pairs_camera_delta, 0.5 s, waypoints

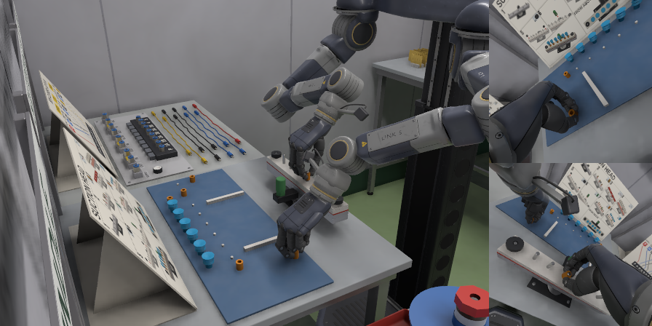R 159 24 1126, 3 89 45, -90 22 -38, 7, tips 15 35 124, 24 58 125, 6 55 125, -10 43 55, -22 42 51. L 109 189 969, 3 89 45, 90 -22 37, 8, tips 15 -33 124, 24 -54 126, 6 -59 125, -10 -40 66, -21 -39 60. Base. Camera 625, -3 -89 -45

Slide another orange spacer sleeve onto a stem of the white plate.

R: position x=+0 y=+4 z=+3 rotation rx=+0.0 ry=+0.1 rz=+0.0 grip=-7 thumb thumb_x=-1 thumb_y=+10 thumb_z=-3 index index_x=-1 index_y=-4 index_z=-2 middle middle_x=+0 middle_y=-5 middle_z=-2 ring ring_x=+0 ring_y=+0 ring_z=+0 little little_x=+1 little_y=+0 little_z=+0 | L: position x=+0 y=+0 z=+0 grip=-8 thumb thumb_x=+1 thumb_y=-10 thumb_z=-3 index index_x=-1 index_y=+3 index_z=-2 middle middle_x=+0 middle_y=+4 middle_z=-1 ring ring_x=+0 ring_y=+0 ring_z=-5 little little_x=+1 little_y=-1 little_z=-5 | base forward=+0 left=+0 turn_left=+0.0
